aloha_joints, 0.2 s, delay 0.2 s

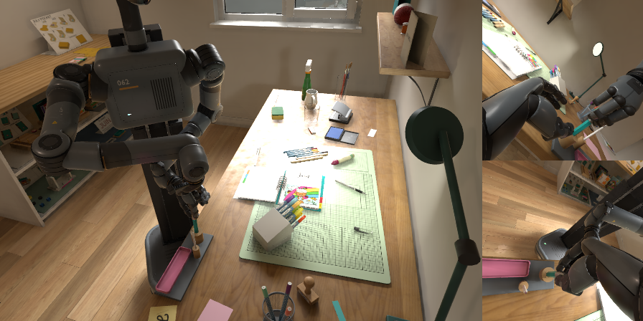R joints 72 26 -80 103 91 -90 -112, 413 53 134, 29 13 -95, -88 -36 -31, 6, tips 17 35 122, 24 57 124, 6 57 125, -14 42 57. L joints -33 9 -59 105 68 82 11, 313 69 90, 100 -10 0, -10 -100 -1, 40, tips 17 -19 123, 26 -75 125, 6 -75 124, -13 -40 67. Torso joints 689. Base. Camera 1155 16 863, -78 22 -59, 30 95 -5
[-0.574, 0.165, -1.025, 1.829, 1.182, 1.440, 0.196, 0.41, 0.017, -0.019, 0.123, 0.026, -0.075, 0.125, 0.006, -0.075, 0.124, -0.013, -0.040, 0.067, 1.253, 0.449, -1.400, 1.806, 1.588, -1.564, -1.948, 0.06, 0.017, 0.035, 0.122, 0.024, 0.057, 0.124, 0.006, 0.057, 0.125, -0.014, 0.042, 0.057, 0.689, 0.000, 0.000, 0.000]

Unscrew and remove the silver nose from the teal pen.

[-0.573, 0.165, -1.024, 1.827, 1.183, 1.439, 0.197, 0.41, 0.016, -0.019, 0.123, 0.026, -0.075, 0.124, 0.006, -0.075, 0.124, -0.013, -0.040, 0.067, 1.343, 0.435, -1.518, 1.872, 1.469, -1.642, -2.644, 0.00, 0.021, 0.065, 0.108, 0.023, 0.041, 0.117, 0.006, 0.040, 0.116, -0.013, 0.042, 0.057, 0.689, 0.000, 0.000, 0.000]
